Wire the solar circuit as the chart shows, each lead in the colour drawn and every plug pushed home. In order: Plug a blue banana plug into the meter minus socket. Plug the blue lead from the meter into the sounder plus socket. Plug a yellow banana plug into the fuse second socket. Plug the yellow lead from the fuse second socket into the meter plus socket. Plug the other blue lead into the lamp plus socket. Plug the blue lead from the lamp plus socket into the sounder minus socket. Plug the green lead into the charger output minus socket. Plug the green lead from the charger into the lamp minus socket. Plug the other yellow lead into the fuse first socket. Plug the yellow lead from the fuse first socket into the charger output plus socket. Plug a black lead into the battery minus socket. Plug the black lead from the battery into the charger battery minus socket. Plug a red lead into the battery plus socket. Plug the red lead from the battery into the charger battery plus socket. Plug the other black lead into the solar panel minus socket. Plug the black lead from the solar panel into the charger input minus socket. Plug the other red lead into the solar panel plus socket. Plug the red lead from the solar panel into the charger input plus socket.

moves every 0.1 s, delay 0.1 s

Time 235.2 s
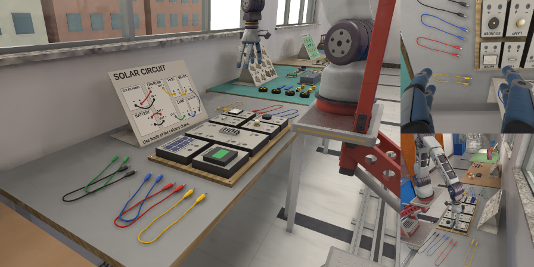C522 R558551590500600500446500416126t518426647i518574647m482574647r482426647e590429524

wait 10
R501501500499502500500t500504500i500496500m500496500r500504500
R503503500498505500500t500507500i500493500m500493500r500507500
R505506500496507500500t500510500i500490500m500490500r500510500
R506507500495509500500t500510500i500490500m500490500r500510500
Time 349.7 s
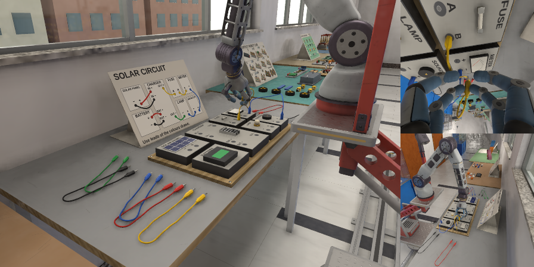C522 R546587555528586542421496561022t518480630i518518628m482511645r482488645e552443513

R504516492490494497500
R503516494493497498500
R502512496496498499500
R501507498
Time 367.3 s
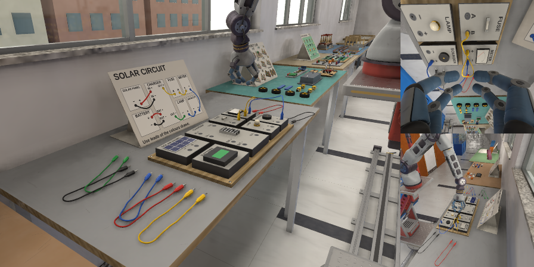C522 R548565552520593531416500554022t518480631i518518628m482518647r482482646e572423506

R500497500
hold
R500498500e502499498
R501497499
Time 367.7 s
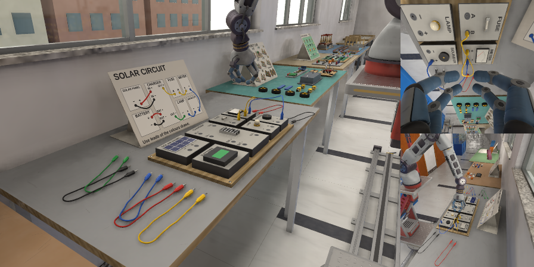C522 R548564552520593531416500554022t518480631i518518628m482518647r482482646e572422506

R500498499
R499499501
hold
R501498500
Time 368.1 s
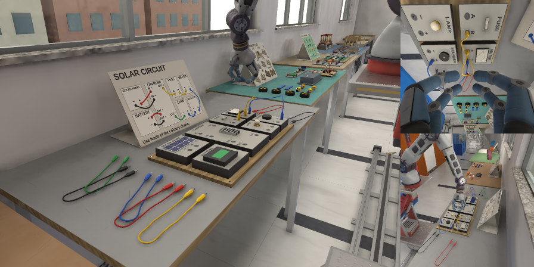C522 R549563552520593531416500554022t518480631i518518628m482518647r482482646e573422505

hold
hold
R500499500
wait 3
B500502500
B500510500
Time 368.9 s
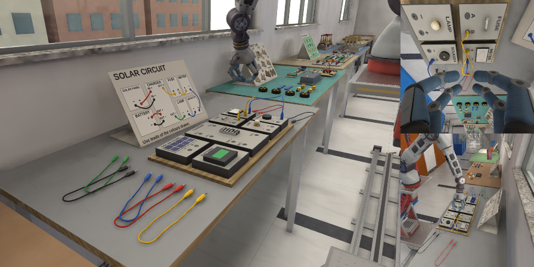C522 R548563552520593531416500554022t518480631i518518628m482518647r482482646e573422505

B500524500
R499500499 B500539500
B501552500
B501560501
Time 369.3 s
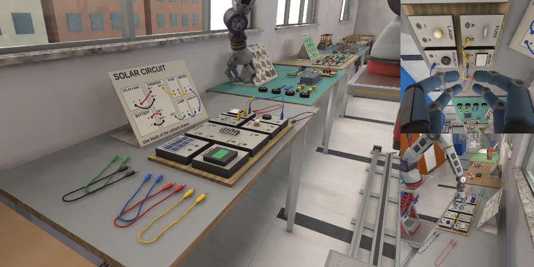C522 R542563543520593531416500554022t518480631i518518628m482518647r482482646e565422494

B501565501
B500566501
B500563500
B501556500
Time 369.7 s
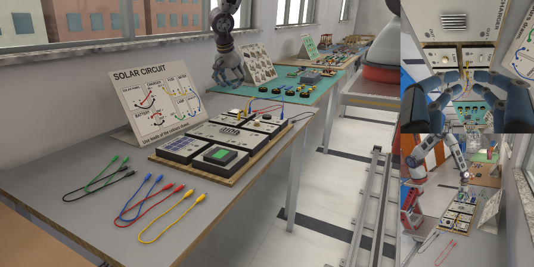C522 R528563520520593531416500554022t518480631i518518628m482518647r482482646e551422471

B501545500
B500533500
B500518500
hold
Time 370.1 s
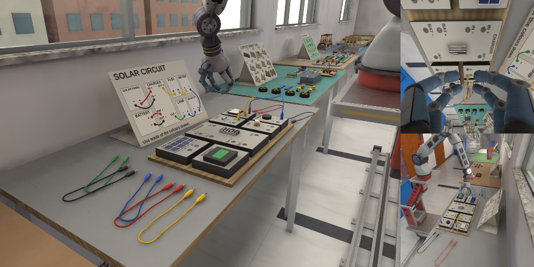C522 R518563506520593532416500554022t518480631i518518628m482518647r482482646e542422459

hold
hold
hold
hold
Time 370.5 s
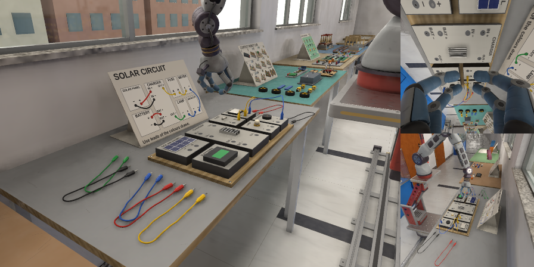C522 R518563506520593531416500554022t518480631i518518628m482518647r482482646e543422459

R499500499500497500500
R498500497500494501500
R496501495500491501500
R495502493500489502500
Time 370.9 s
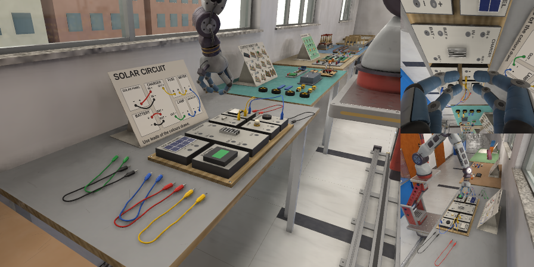C522 R517563505517593533412499548022t518480631i518518628m482518647r482482646e543421458

R494502490500485502500
R493501488499482503500
R491502486498480504500
R491502486498480504500
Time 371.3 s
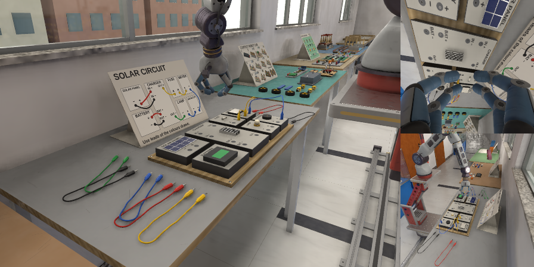C522 R514564500505594534403496526022t518480631i518518628m482518647r482482646e543419456

R491501485497481504500
R491502486496481504500
R491502486496481504500
R492502486495481504500
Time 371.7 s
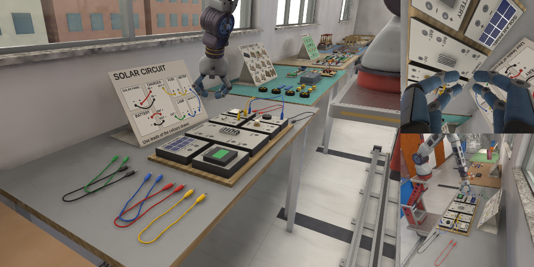C522 R510565494492595530400491499022t518480631i518518628m482518647r482482646e545417455

R491502485494481504500
R491503486494482504500
R491502488495485503500
R494502491496489502500
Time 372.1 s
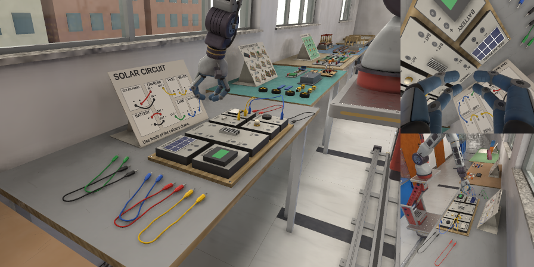C522 R506565488481596519404486476022t518480631i518518628m482518647r482482646e546417456

R495501493497491502500
R495501494497491502500
R493501492496488503500
R491501489495484503500
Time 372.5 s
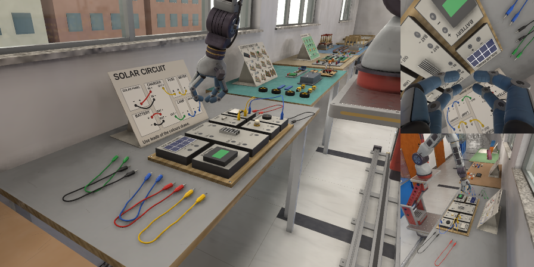C522 R503566485476597511409482463022t518480631i518518628m482518647r482482646e546417458

R490501487494481502500
R490502487494481501500
R491503488494481501500
R490502488494481501500
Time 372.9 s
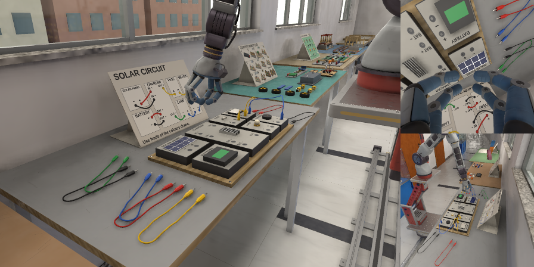C522 R499567479473596497422476443022t518480631i518518628m482518647r482482646e545419459

R490501488494481500500
R489501488495481499500
R490502489496481499500
R490502489496480499500
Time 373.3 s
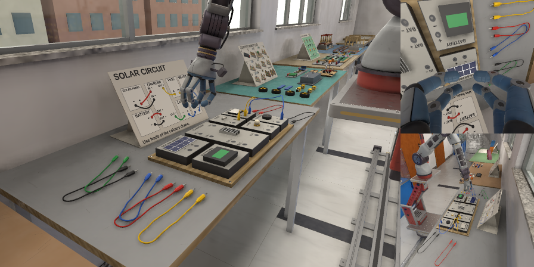C522 R495567474477596483439472425022t518480631i518518628m482518647r482482646e543422460

R490502489497480498500
R490502490498481497500
R490502490498481496500
R490502491499481496500
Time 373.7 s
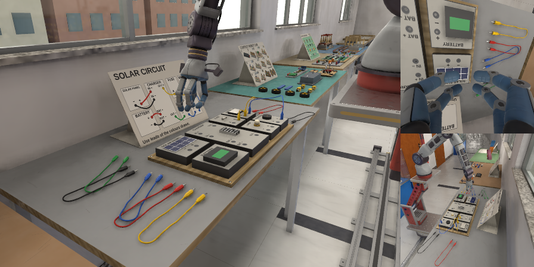C522 R492568470486596475461471413022t518480631i518518628m482518647r482482646e539426459

R490502491500481496500
R491502492500481496500
R490501491501481495500
R490502491502481494500
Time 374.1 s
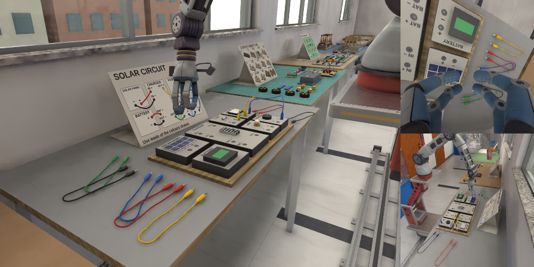C522 R488569466499596473484474405022t518480631i518518628m482518647r482482646e534430456

R489502490502481494500
R489502491503481494500
R490502490504482493500
R490503489504482493500
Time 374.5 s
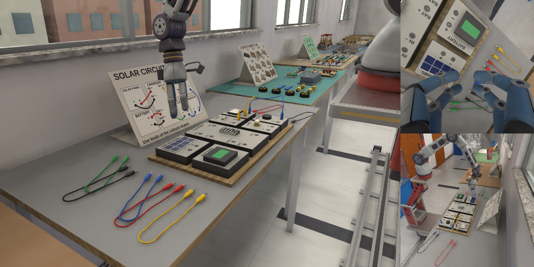C522 R485569462514597479507478403022t518480631i518518628m482518647r482482646e528434450

R489503490504482493500
R489504491505482492500
R489506491506483492500
R490508491507483492500
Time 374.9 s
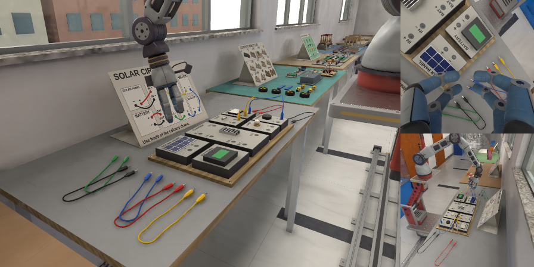C522 R481571459529595491529483406022t518480631i518518628m482518647r482482646e521440443

R489508491507483492500
R489508491507484492500
R490509492508484492500
R491510492509484491500
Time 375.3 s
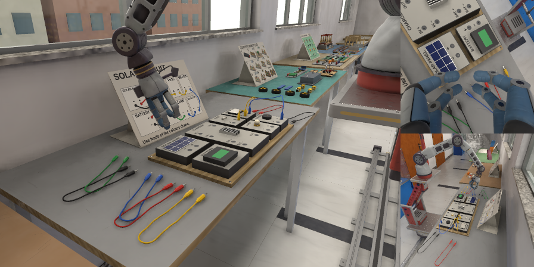C522 R477574456539592508549487414022t518480631i518518628m482518647r482482646e515448435

R491512491509484491500
R491512491510485492500
R491511490510485492500
R490511490511485492500
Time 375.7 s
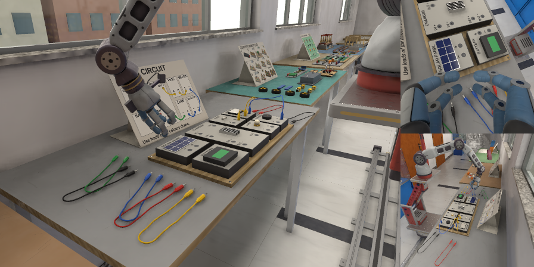C522 R474579453545584530565491424022t518480631i518518628m482518647r482482646e510457425

R490512490511485492500
R491512490512486492500
R491512490512486492500
R491512489513486493500
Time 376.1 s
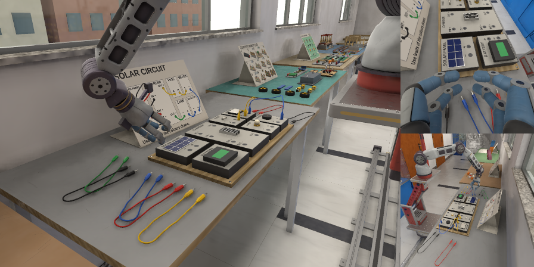C522 R470583449546572551578494438022t518480631i518518628m482518647r482482646e506469415

R491511489513486493500
R491511489513486494500
R491512489514487494500
R491513488514487495500
